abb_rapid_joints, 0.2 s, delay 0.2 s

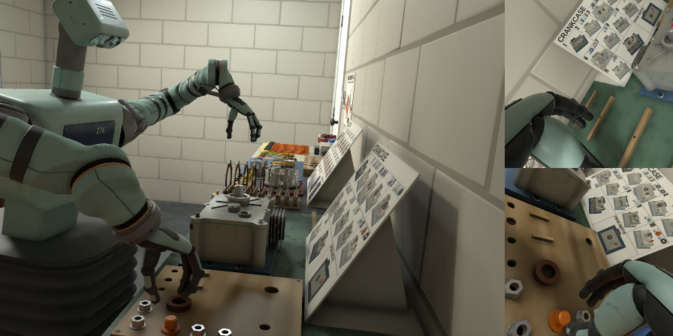R joints 100 98 -103 113 130 -40 -20, 476 -316 939, 1 0 -100, 65 76 1, 29, tips 13 19 105, 20 60 105, 5 60 105. L joints -32 93 71 129 125 -89 53, 365 360 1093, 1 0 -100, -98 19 -1, 66, tips 13 0 105, 20 -79 106, 5 -78 105. Torso joints 204. Camera 742 -872 1241, -26 95 -18, 96 28 6
T_ROB_R: MoveAbsJ [100.2,98.4,-103.1,112.7,129.8,-40.4,-20.5], vmax, fine, tool0;
T_ROB_R: g_MoveTo 28.8;
T_ROB_R: Set_thumb [12.7,18.8,104.5];
T_ROB_R: Set_index [19.8,60.3,104.8];
T_ROB_R: Set_middle [5.1,60.1,104.9];
T_ROB_L: MoveAbsJ [-31.9,93.2,70.6,129.1,124.6,-89.4,53.2], vmax, fine, tool0;
T_ROB_L: g_MoveTo 66.1;
T_ROB_L: Set_thumb [12.8,0.0,104.7];
T_ROB_L: Set_index [19.9,-78.8,105.7];
T_ROB_L: Set_middle [5.1,-78.5,105.1];
Set_torso [203.8];

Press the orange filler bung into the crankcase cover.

T_ROB_R: MoveAbsJ [99.8,98.2,-103.3,112.9,128.8,-39.5,-19.8], vmax, fine, tool0;
T_ROB_R: g_MoveTo 30.2;
T_ROB_R: Set_thumb [12.9,17.8,104.4];
T_ROB_R: Set_index [19.8,60.2,105.0];
T_ROB_R: Set_middle [5.1,61.0,104.8];
T_ROB_L: g_MoveTo 66.2;
T_ROB_L: Set_thumb [13.0,0.5,104.8];
T_ROB_L: Set_index [19.9,-78.9,105.7];
T_ROB_L: Set_middle [5.9,-78.6,105.2];
